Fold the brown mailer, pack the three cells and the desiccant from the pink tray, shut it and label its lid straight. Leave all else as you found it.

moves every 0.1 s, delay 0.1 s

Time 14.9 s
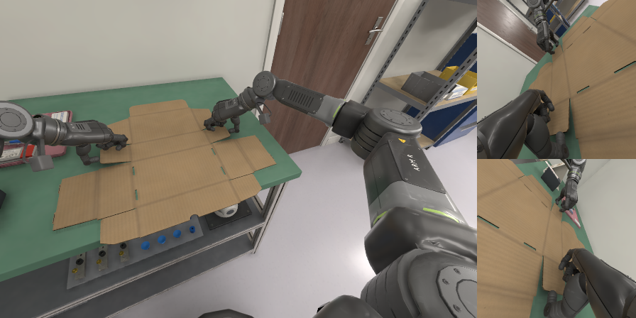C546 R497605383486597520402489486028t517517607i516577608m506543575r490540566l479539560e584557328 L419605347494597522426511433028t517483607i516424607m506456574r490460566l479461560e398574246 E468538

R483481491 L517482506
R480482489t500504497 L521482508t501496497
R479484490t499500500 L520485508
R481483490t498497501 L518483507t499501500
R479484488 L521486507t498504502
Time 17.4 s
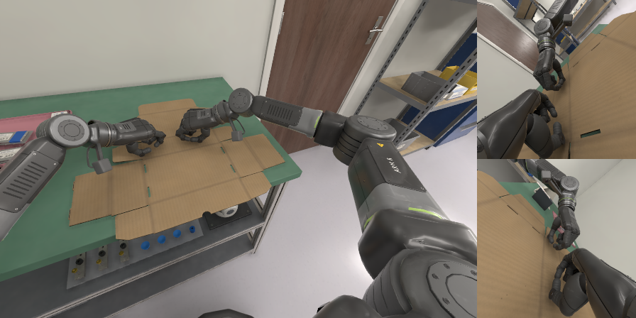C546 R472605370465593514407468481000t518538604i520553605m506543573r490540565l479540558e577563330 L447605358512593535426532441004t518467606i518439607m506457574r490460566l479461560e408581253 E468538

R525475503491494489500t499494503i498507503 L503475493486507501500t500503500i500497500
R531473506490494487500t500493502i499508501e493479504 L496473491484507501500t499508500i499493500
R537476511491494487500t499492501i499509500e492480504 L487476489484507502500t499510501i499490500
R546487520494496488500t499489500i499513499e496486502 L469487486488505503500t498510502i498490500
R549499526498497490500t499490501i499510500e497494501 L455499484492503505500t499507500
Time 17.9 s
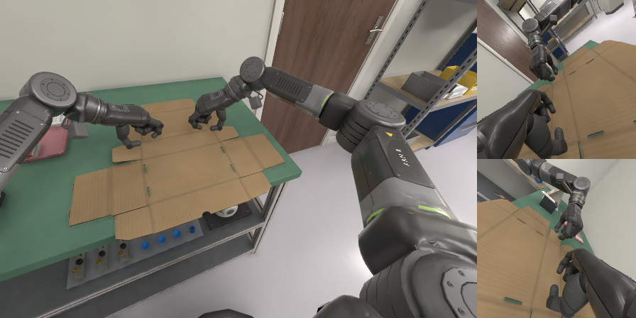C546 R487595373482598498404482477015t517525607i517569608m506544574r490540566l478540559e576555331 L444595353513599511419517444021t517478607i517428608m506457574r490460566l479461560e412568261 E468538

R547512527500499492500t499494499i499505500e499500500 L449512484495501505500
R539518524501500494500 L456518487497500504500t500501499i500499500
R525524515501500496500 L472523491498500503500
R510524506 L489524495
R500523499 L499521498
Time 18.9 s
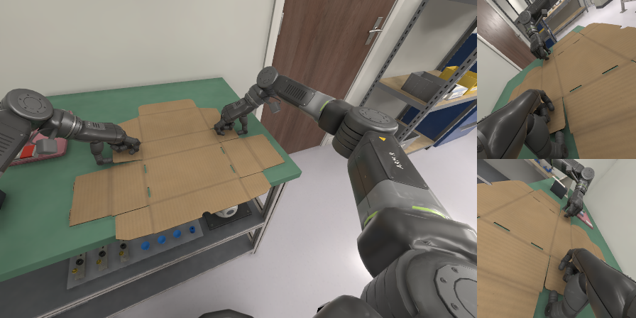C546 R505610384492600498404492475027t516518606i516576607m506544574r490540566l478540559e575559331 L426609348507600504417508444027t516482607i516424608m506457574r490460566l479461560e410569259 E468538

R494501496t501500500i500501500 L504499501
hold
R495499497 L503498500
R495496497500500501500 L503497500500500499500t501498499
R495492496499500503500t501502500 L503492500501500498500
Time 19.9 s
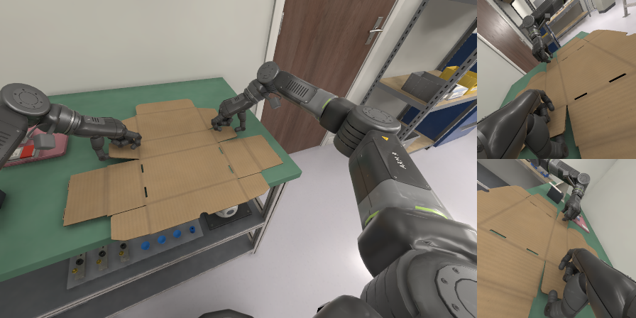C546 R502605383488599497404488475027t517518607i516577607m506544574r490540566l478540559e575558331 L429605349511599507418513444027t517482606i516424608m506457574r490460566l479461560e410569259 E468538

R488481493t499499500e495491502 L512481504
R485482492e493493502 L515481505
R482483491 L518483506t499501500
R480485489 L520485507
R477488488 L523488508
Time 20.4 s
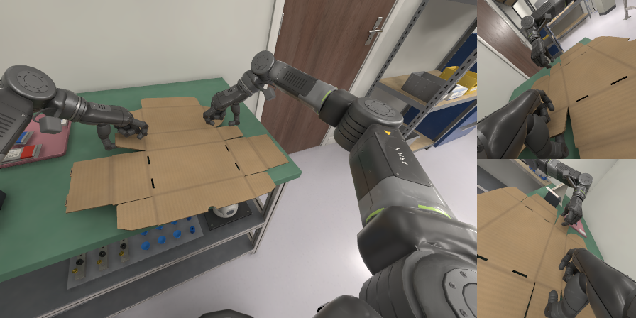C546 R495596380487599497404487475027t516517607i516577607m506544574r490540566l478540559e574554332 L436596352511599507418513444027t516482606i516424608m506457574r490460566l479461560e412564262 E468538

R476491488t500502500i500497500 L523492509t500501500i500502500
R476496488500500501500t500503499i500497499 L524496509t500497500i500503499r500500499e515492509
R477500488t500502500i500498500 L523500508501500499500t501493499i501507498m500500497r500500497l500500498
R480505488499500504500t501504500i501495500 L521505507503500497500t501487497i502512496l501500497
R482509489498500506500t501506501i501493501 L519509505504500494500t502487497i502511496m500500497r500500497
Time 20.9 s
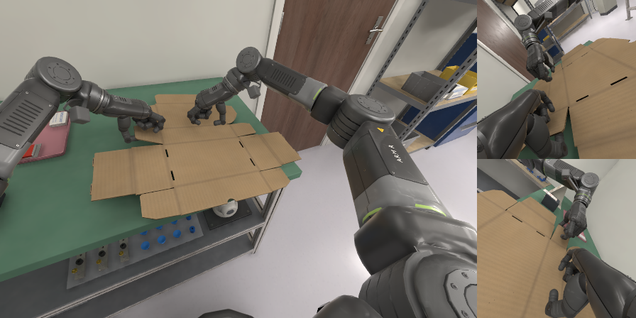C546 R485594375487599497404486475024t516520606i516574607m506544574r490540566l478540559e570553332 L446594357511599507418513444023t516480606i517427607m506457573r490460565l479461559e419561266 E468538

R487515491498500510500t501510500i501489500e501514499 L513515502506499492500t501488497i501510497m500500497r500500497l501499497
R491519493497500511500t501508500i501489500 L509518500507499490500t501494499i501504499m500500497r500500497
R496521495497500511500t501507500i501495500 L505520499507500490500i500502500m500500497r500500497l500500498
R496519496497500510500t501505500i501495500 L504519499506500491500t500497499i500502500m500500497r500500497l500500498
R497516497499500507500t500503500i500499500 L504516500504500495500t500497498i500502499m500500497l500500498
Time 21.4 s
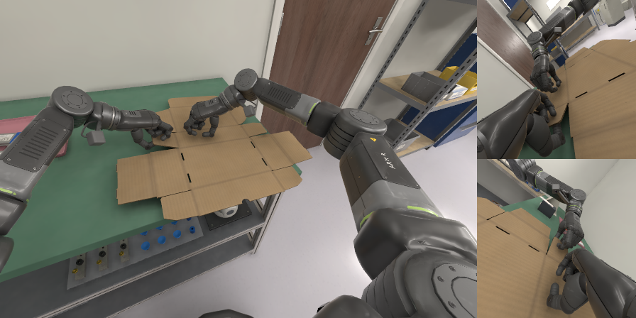C546 R479603371471595492408470476006t517531607i518561608m506543574r490540566l478540559e571561332 L453602359526595517421531446003t518466604i519439603m506457568r490460560l479460555e419571264 E468538

R497512497t500499498i501493498m500500499r500500499l501500499 L503512500t502486494i502513496m500500497r500499497l500499498
R498506498t500498500i500499500m500500501r500500501l501500500 L503506499t502485494i502514496m500500497l500499498
Rt500502500m500500501 L501502498t502486494m500499498
Rt501507498i501495498m500500499r500500499l500500499 Lt502484492i501511498r499499499l500499499
Rt500501500i500501500m500501500r499500500l500500501 Lt502486492i500507500m500499499
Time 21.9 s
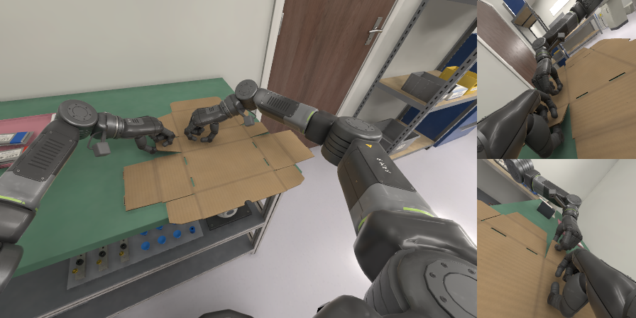C546 R478607371467594492409466476002t518533606i519558608m506543574r490540566l479539559e571565331 L454606360529594520423535447000t518464606i521445602m506456563r490459557l478459552e420575263 E468538

Rt500502499i500498499m500501500r500500499 Lt501488492i499504501m500499499r500498499
Rt499499501i499504501m500500501r500500501 Lt502490493i500501503
Ri499502501 Lt501493494i498499504
Rt500498501i500503501 Lt501495496i499497505
R508495502500502500500t500497501i499503501
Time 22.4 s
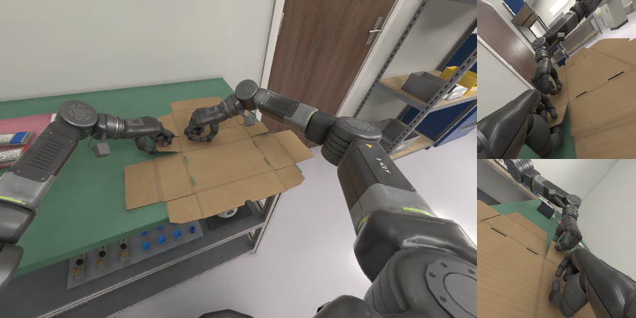C546 R478607371467594492409466476000t517536606i518558607m506544574r490540566l479539560e571565331 L454607360528594519423534447000t517465607i520446602m506455562r490457556l478458551e420576263 E468538

R519491508500503500500t500498500i500501500 Lt501494495
R535484515500505500500t500494500i499506500 L501499499i499497505
R546479520500507500500t500497500i500501500e526489494 L503499500
R554479524500508501500t500494500i499506500e528488492 L506499501e503494505
R556483526500509501500t500497501i500501500e525491492 L509499502e505492506
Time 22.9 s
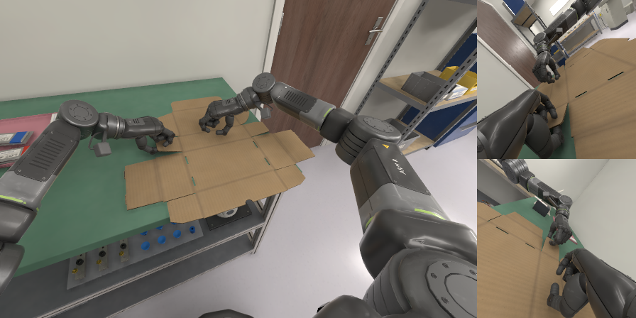C546 R489602376467594494408466482008t517530606i518563608m506544574r490540566l479539560e578563329 L454607360528594519423534447001t517466607i520445603m506455562r490457556l478458551e420576263 E468538

R557489527500509501500t499494500i499507500e520496492 L511499504500500500500e507491507
R557495528500509501500t500497500i500501500e516498493 L512499504e510494507
R557499529500509501500t499495500i499506500e511500495 L511499504e509494507
R557500529500509501500t500497500i500501500e506500497 L508499502e507494505
R555502527500509501500t499495500i499507500e502501499 L504500500e505495504
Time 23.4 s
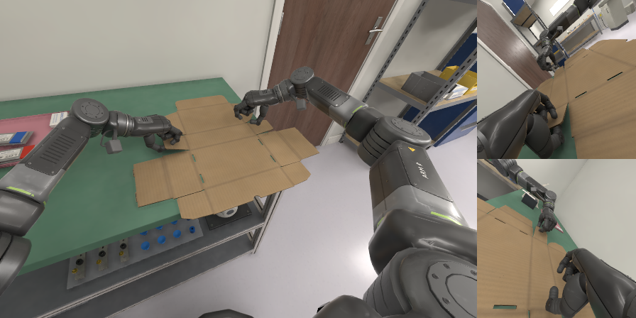C546 R519598392464593500407464497018t517523607i517569608m506544574r490540566l479539560e588560326 L460606362529594519422535447001t517466607i520445603m506455562r490457556l478458551e422572266 E468538

R549506524500508501500t499495500i499506500e495502502 L501499499e503498502
R536512517500506500500
R522517510
R510514503t500499500
R503507500
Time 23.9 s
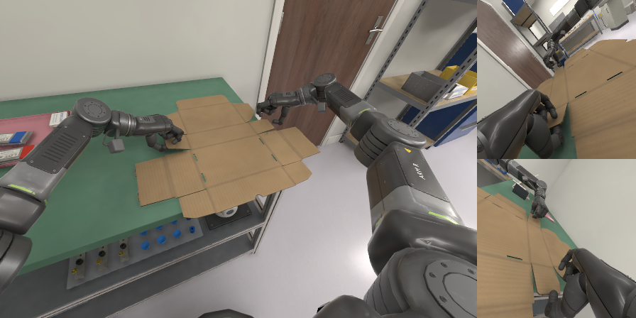C546 R538603402463593503408462507026t516518607i516576608m506544574r490540566l479539560e587561326 L460606363529594519423535447001t517466607i519445604m506455562r490457556l478458551e423572266 E468538

hold
hold
R500498498500500500500
hold
R499500499
R496507502500499500500
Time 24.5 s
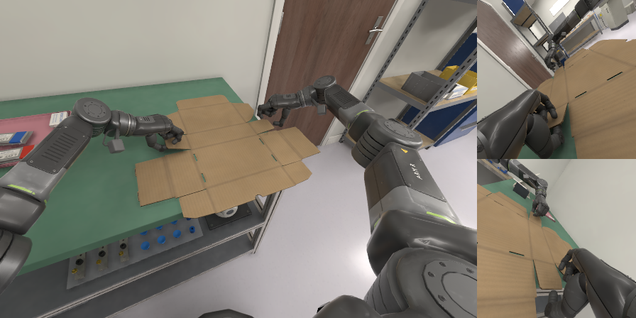C546 R538605402463593503408463507027t516518607i516576608m506544574r490540566l479539560e586562326 L460606363529594519423535447001t517466607i519444604m506455562r490457556l478458551e423572266 E468538

R494513503
R493514501
R493510497
R488504493
R485499491t500502500i500499500
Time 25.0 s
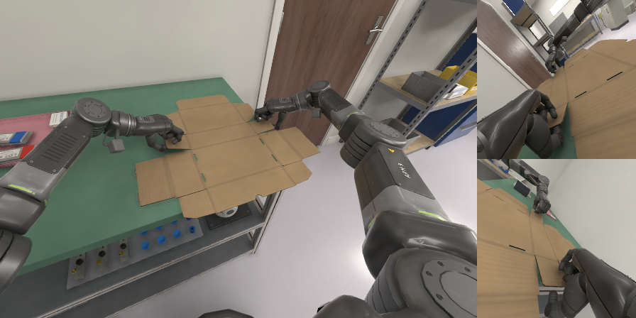C546 R536610403463593502408462506027t516518607i516576608m506544574r490540566l479539560e582565328 L460606363529594519423535447001t517466607i519444604m506455562r490457556l478458551e423572266 E468538

R488493492t500503499i500497499m500500499r500500499l500500499
R494490493500499500500t501505499i501495498m500500497r500500497l500500497
R497489493501495500500t501502500i501497500m500500501r500500499l500499500 L497499497
R494491490500491500500t501499501i501493501m500500501r500500501 L492499495
R488492487500487499500t501499500i500498501 L484500492
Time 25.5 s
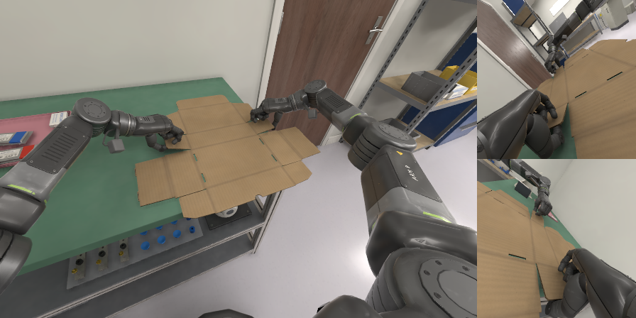C546 R532608400463593502407463504022t516520606i517572607m506544573r490540564l479539558e585564326 L460606362529594519422535447001t517466607i519444604m506455562r490457556l478458551e422572266 E468538

R481494485500485498500t501503499i500499499m500500499r500501500l500501499 L477500489e485499493
R476497483501484497500t500505498i500499498m500500497r500500497l501500497 L472500486
R472498482500485498500t500504499i500499499r500500497l501501497 L467499484
R468498480500489499500t500504499i500498499m500500497r500500497l501501497 L464499483
R464498480500493500500m500500497r500500497l501500497 L460499482
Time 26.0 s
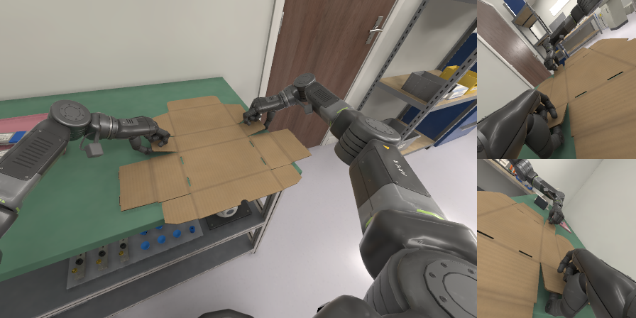C546 R525606394465594495408465484019t516522606i517568606m506544572r490540564l479539558e577563329 L451606359529594520423535447001t517466607i519444604m506455562r490457556l478458551e414572261 E468538

R462498481t501506499i501495499m500500497r500500497l500500498 L460499481
R461497482500498500500m500500497r500500497l500500498 L461499481499499500500
R462498483t501505500i501495500m500500497r500500497l500500498 L462499482
R465498485t500504499i500496500m500500497l500501498 L466499484
R470499487t500504499m500500497r500501498l500501498e494500502 L470500487e491494493
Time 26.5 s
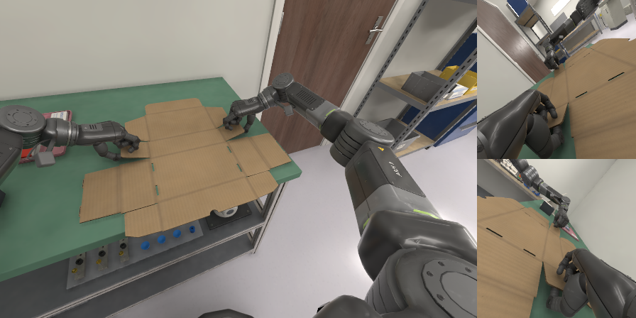C546 R506606385467594491409466475010t517528605i518563605m506544567r490540559l479540554e576565330 L431606350529594519423535446001t517466607i519444604m506455562r490457556l478458551e405574254 E468538

R476498489t501504499i500497500m500500497 L477500489
R483498492t501504500i500497500m500501498r499501499l500501499 L483499492
R490498494t501504500i501496500r499501499 L490499494
R495499497t501505499m500501499l500501499
Rt500506498i500496499r500501499
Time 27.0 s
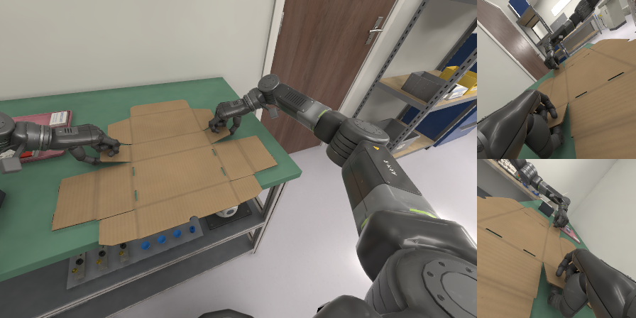C546 R495606381467594491409466475004t518532605i518559606m506544563r490541557l478541551e574566330 L421606345529594519423535446001t517466607i519444604m506455562r490457556l478458551e402572251 E468538

Ri500496499r500502499
Ri500495499
hold
Rt501506497
R499499498500500499500 L501498499500500501500
R498497498501501497500 L502494500499501502500
R495494496502502495500 L505490501497502504500
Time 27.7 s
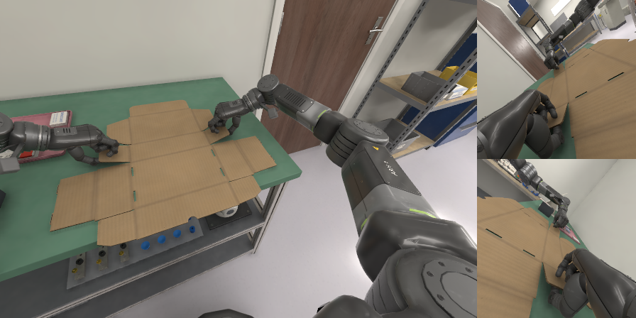C546 R495606381466594491409465475003t518533606i519558606m506545563r490543556l478542551e574566330 L420606345529594519423534446001t517466607i519444604m506455562r490457556l478458551e401572251 E468538

R493490495502502492500 L509487502496502507500
R491487495502501491500 L512486503495501508500t501493495i499498503
R489485494503500490500t500507497 L515486504494500509500
R487485493503500490500 L516487506494500509500t501492496i500503500
R485486492503500490500i500496500 L517490506495500508500t501494498
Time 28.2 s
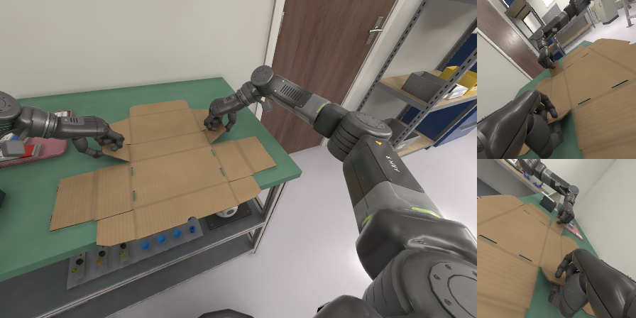C546 R492603380476597494406475477001t518535605i519556606m506545562r490543556l478542551e573561331 L423602346521597513419525446000t517463604i519442607m506455562r490457556l478458551e404566255 E468538

R483488492502500492500t500503499i500498500 L518491506496500506500t501497499i501502499
R481489491t501501499i500502500 L518492507t500499499i500498500
R481489491t501502499i500502500 L518492507
R480488491t501502498i500503500 L518491508t500500499i499497501
R480488490500500502500i500501500e490494502 L519490508t500499499
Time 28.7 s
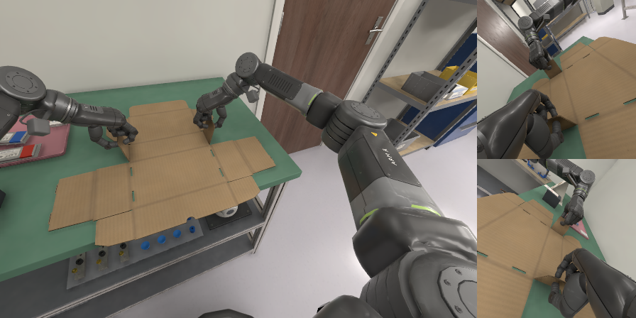C546 R485598376489599497404488476002t517533608i519555606m506546562r490543556l478542551e568557333 L431597350511599506417512445000t517464604i519443607m506454562r490457556l478458551e409561260 E468538

R479491489t500501498i500501500 L522491508501500499500
R479496487499500502500t500498499i499503500 L522495508502500498500t500503501i499496500
R481502487499501504500t499490500i498510501m500499503r500498502l500499502 L520503506503500496500t500510502i499491500m500501504r500502502l500501501
R485508488498501507500t500496500i499504501m500499505r500498503l500498503 L515509504504499494500t501504502i500498500m500501506r500503503l500500503
R490514490498500510500 L512515501506500492500t500501501m500500506r500502506l500501503
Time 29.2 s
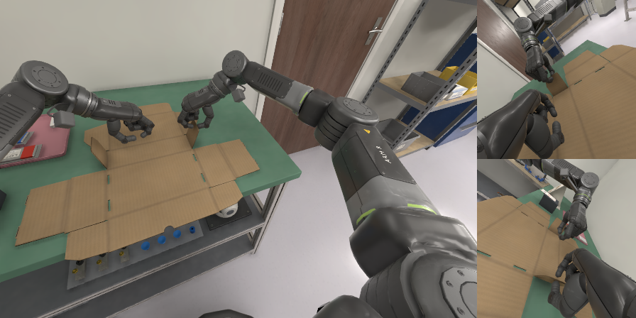C546 R476595372486599497404486476002t518533605i519558606m506545563r490543556l478542551e564556334 L440595355512599508418514445003t517465604i518439607m506455562r490457556l478458551e415560264 E468538

R494518491497500512500t500503501i500497501m500499509r500499508l501498507 L508517500507500490500t500497501i500504500m500501509r500501508l501502507
R496520493498500512500t500501500i500500501 L506519499507500490500t500497501i500504501l501502506
R497519496498500510500t500503499i500497499m500500503r500500504l501500503 L504518499506500492500t500499500i500501500m500501504e498520494
R497516497t501506498i501495498m500500497r500500497l501501498 L503515499504500495500t500502500e500513497
R497511497t501506498i501494497r500500497 L502512499t500501500i500501499
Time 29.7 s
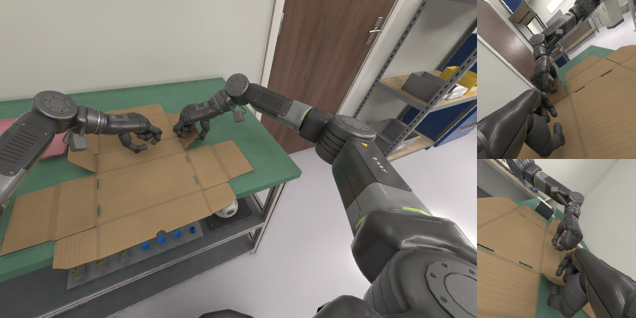C546 R471604368468595493408468477006t517531606i518561607m507543573r490540565l479539559e568566332 L446603356527595518421532447003t517466606i518440608m506457574r490460565l479461559e413571261 E468538

R498504498t501505499m500500497r500500497l501500497 Lt500499499i500504499
R499501498t500504499i500497499m500500497r500500497l500500498 Lt501496498i501506498m500500497r500500498l500500498
Ri500497500m500500497l500500498 Lt500498500i500501500m500499500r500500501l500500501
Rt500504498m500500497r500501497l500500498 Lt500499500i500500501r500499500l500500501
Ri500496500m500500497r500501497l500501498 Lt499502501i499496501r500500501l500500501
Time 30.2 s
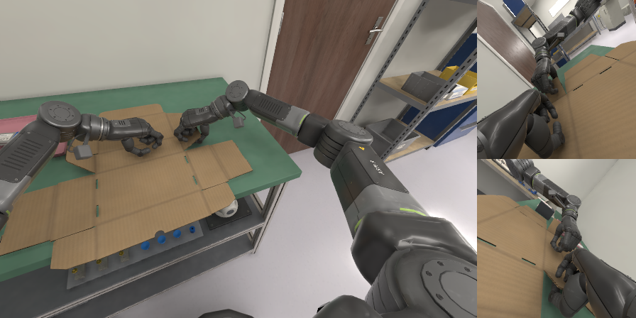C546 R470606368467594492409466477000t518535605i519556605m507543567r490541560l479540554e567568331 L447606357529594519422534448000t518465605i519444606m506457572r490460565l479461559e414573260 E468538

Rt501505498l500501498 L501495495499500502500t500504501i499495501
Rm500501498r500501498 L503490491497501504500t500501501i500498500
R502501500l500501499 L504485486496502506500t500506501i499494500
R506501501 L506482482495503508500i500496500
R512501505500501500500m500501499r499501499l500501499e505497500 L505483480495502509500t500506501i499494500
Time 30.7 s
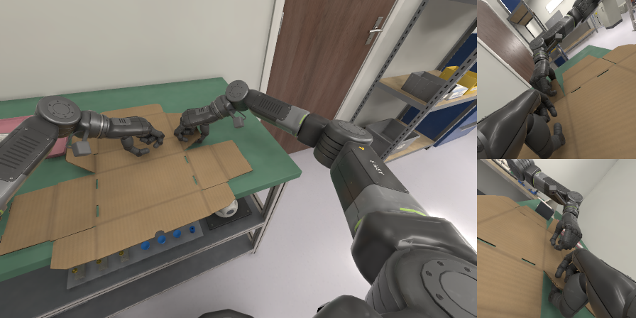C546 R470606368466594492409466477000t518535606i519556606m507544564r490542557l478541552e567568331 L447605355526595517420531448005t517467606i518439608m506456574r491460566l479461560e412571260 E468538

R518500509 L506486481495502508500t500505500
R524500512 L505491484495503507500t499505500i499495500
R527500513500501499500 L505492486495503507500t499505500
R527500513500502499500 L504493486496503507500t499504500i499495500
R525500513 L504494486497503506500t499504500i500497500
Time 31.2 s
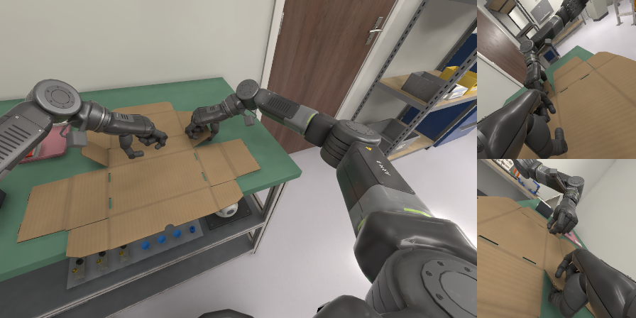C546 R479607372466594492409465478001t518535606i519556606m507545563r489543556l478542551e572567331 L450598346512599507415514450019t517477607i517430608m506456574r491460566l479461560e408565258 E468538

R520500510 L503496486497503506500t500504500i500494500
R515500506 L503496486496502506500t500504502i500498500
R509500503 L503497487496502506500t500504501i499495500
L504499488496502506500t499509508i499491509e500491501
L503504490498502504500t499511513i499486517e500495501
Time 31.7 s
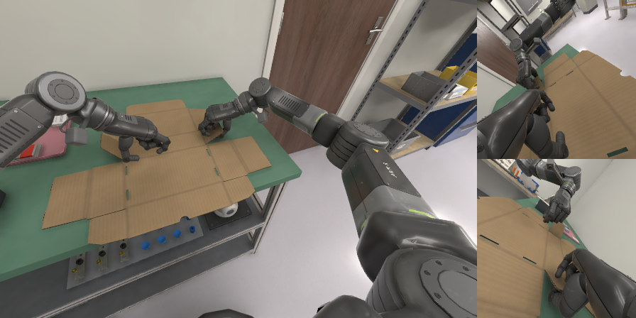C546 R488607377466594493409465479001t518535606i519556606m507545563r489543556l478542551e575567330 L451597340502600501412502452028t516483608i516424608m506456574r491460566l479461560e406562257 E468538

L502511493499502503500t498516515i499483515
L501512496t499518509i500487508
R500500499 Lt503517502i500486500
L500500499t501511499
Rt500506496
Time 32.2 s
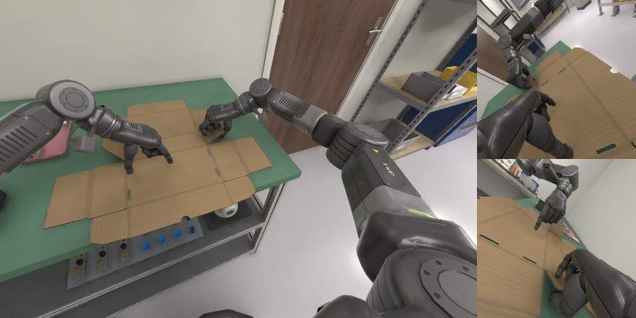C546 R488607377466594493408465479001t518535606i519556606m507545563r489543556l478542551e575567330 L452601337497600498411497455064t515507624i515400625m506456574r491460566l479461560e406562257 E468538

hold
hold
Rt501508495i501495499 L495507501500502500500
Rt501514492i502490496m500500501r500500501l501500501 L491515503500503500500
Rt502518488i503486492 L492519503
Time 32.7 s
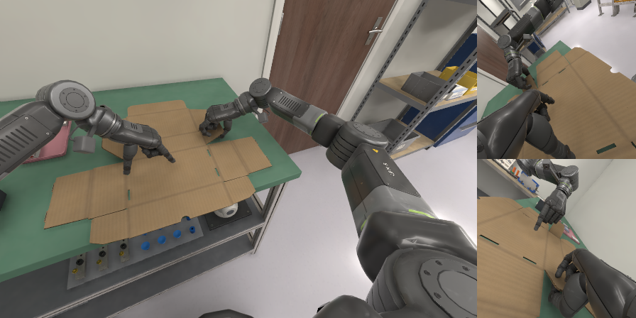C546 R488607377466594493408465479001t518535606i519556606m507545563r489543556l478542551e575567330 L452601337497600499411497455071t516512623i515395624m506456574r491460566l479461560e406562257 E468538

Rt501514492i501489495 L497515501500501500500
R501500498500500498500t500504498i500496499m500500499r500500499l500500499 L500510499
R501500498500499497500t499497501i498501501m500500499 L500511499
R498495498501499494500t500497500 L499511499
R493487499502500492500t501499500
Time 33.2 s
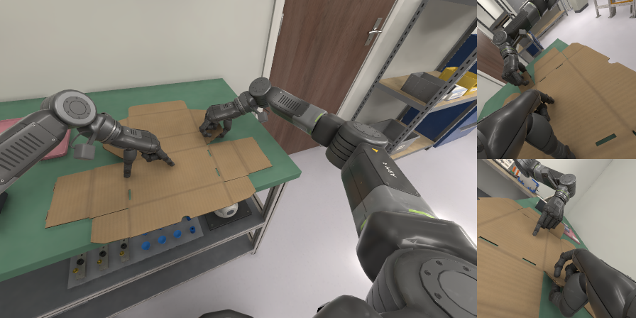C546 R488607377468594493408467479000t517535606i521555605m507545563r490542556l478542551e574567331 L449606339499600500409499457072t515512623i515394624m506456574r491460566l479461560e407566258 E468538

R488478497503500489500t501499500
R484477495503500488500t500497500i499503500 Lt499499500
R479476492503500490500t499492499i498510500m500499503r500499502l500499502e484478507
R476478490502500493500t498487497i498515501m500499506r500499505l501498505e483481506
R474486489t496486498i498515501m500499504r500499504l500499504e483488504
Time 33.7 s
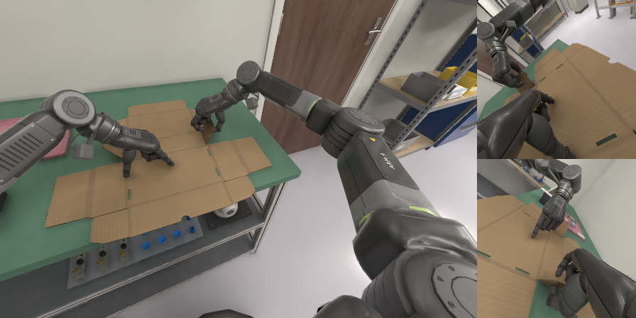C546 R483599376483599497404483478009t518528608i518560606m507545564r490542556l478542551e568559333 L449606339499600500409499458073t516513623i515395624m506456574r491460566l479461560e407566258 E468538

R474492489t499495499i500503501m500499507r500499507l501498503 Lt499498501
R477500489499501503500t500500498i500498500m500500506l501498503
R481505490499500506500t500498499i500498500m500500506r500499505l501499505
R486512492498500509500t500498500i500495500
R490517494497500511500t500498500i501493500l500501502 Lt499498500
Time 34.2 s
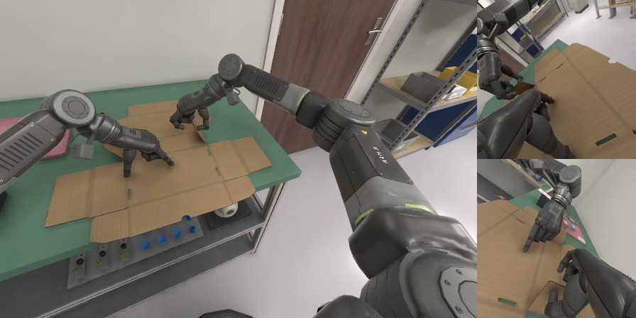C546 R472596371483598497404483478022t516519606i517569607m507543573r490540565l479538558e563558335 L449606339499600500409499457073t515513623i515394624m506456574r491460566l479461560e407566258 E468538

R494520496497500512500t500501500i500496500 Li501500500
R497520497498500511500t500506499i500498498m500500499r500500499l500500499 Lt499498500
R497517498499500507500t501508499i501498498m500500497r500500497l500500498
R497513498t501507499i501497499l501500497 Lt499497501
R497507499t501506499i501496499m500500497r500500497 Lt499497500
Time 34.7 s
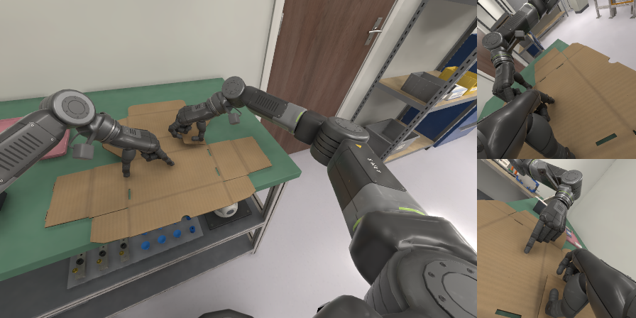C546 R468604369468594493408467478018t516521606i518564607m507543574r490540566l478539559e565567333 L449606339499600500410499457072t515513622i515394624m506456574r491460566l479461560e407566258 E468538

Rt501506499i500495499m500500497r500501498l501501498
Rt501507499i500495499r500501498 Lt499496500
Rt501507498i501495499m500500498l500501499 Lt499495501
Rt501507498i501494499r500500498l500500499
Rt501507498i501494499l500500499
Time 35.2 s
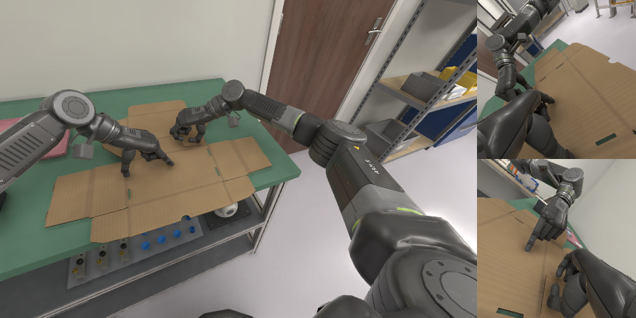C546 R467606369467594493408466479005t517530605i519557605m507543569r490541562l479540556e564568333 L449606339499600500410499457072t515512622i516394624m506456574r491460566l479461560e407566258 E468538

Rt501507499i500495499m500501499l500500499
Rt501507499i500497499m500501498r500501499
Rt500499502i499507504m499500505r500500505l500499504 Li500501500
Rt500497504
Rt500496504i499507503r500499505l500499504
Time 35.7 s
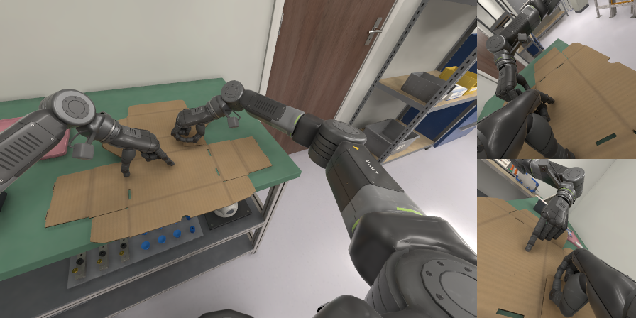C546 R467607369467594493408466479000t518538604i519552605m507544568r490541561l478540555e564569333 L449606339499600500410499457072t515512622i516394624m506456574r491460566l479461560e407566258 E468538

Rt499496504m500500502
Rt500496503 Li500501500
Rm500500501 Lt500496501
R502499499500500499500 L500509498
R507489495501500496500t500496502 L497500497
R513478489502499491500t500493502i500502500e513477502 L494489497t500491502i500504501
